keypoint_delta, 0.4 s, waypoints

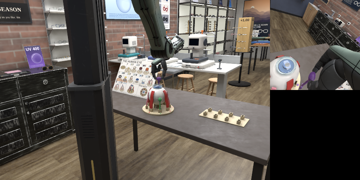R 148 313 1320, -1 100 -5, -98 0 17, 15, tips 19 31 148, 21 77 150, 8 54 76, -13 51 67. Base. Camera 1314, -1 29 96, 100 4 0

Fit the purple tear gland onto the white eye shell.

R471515497488499494516499481t503516496i502485496m500499501r500499501 B500500500
